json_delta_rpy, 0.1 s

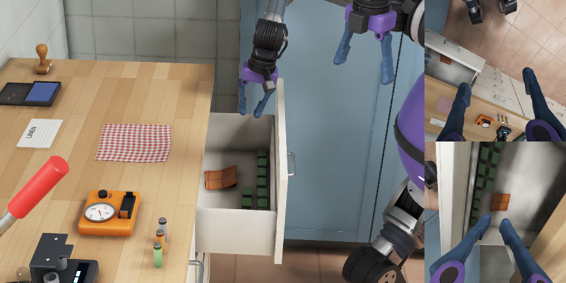R 367 -436 232, 13 -12 -98, 70 -69 18, 19. L 441 -59 512, 0 0 -100, 0 100 0, 100. Camera 1480 675 1103, -56 -64 -52, -75 66 1

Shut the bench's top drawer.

{"right": {"position": {"x": 0.6, "y": 14.7, "z": 12.8}, "rotation": {"roll": 0.0, "pitch": -0.2, "yaw": 0.1}, "grip": 0.10}}
